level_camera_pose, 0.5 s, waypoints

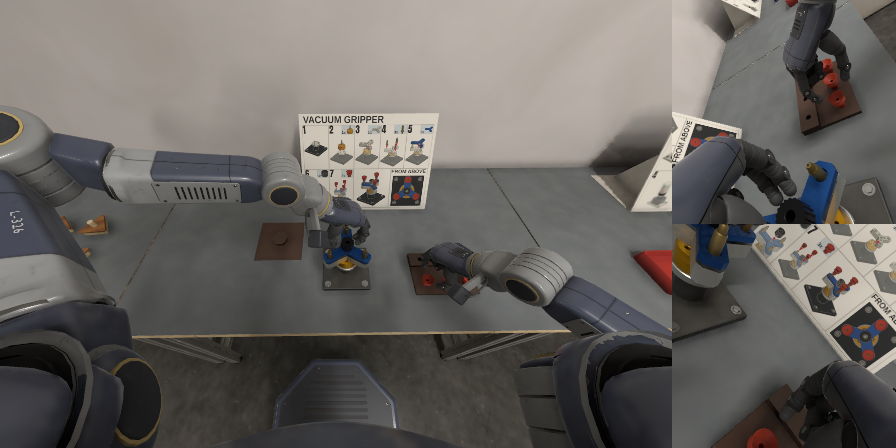R 244 526 246, 0 100 0, -39 0 92, 27, tips 15 18 124, 15 76 126, 6 44 74, -10 40 66, -22 39 59. L 26 445 295, 0 100 0, -95 0 -33, 36, tips 15 -21 124, 24 -72 125, 7 -72 125, -10 -40 64, -22 -40 58. Base. Head 0 52. Camera 591, 0 79 61, 100 0 0
R561631311500600500461500592027t500500500i500500500m500500500r500500500l500500500 L506611324500600500405500467036t500500500i500500500m500500500r500500500l500500500 B500500500 E500500

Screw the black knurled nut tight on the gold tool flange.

L506611324499600500446500416035t500499499i500501500r500500502l501500502
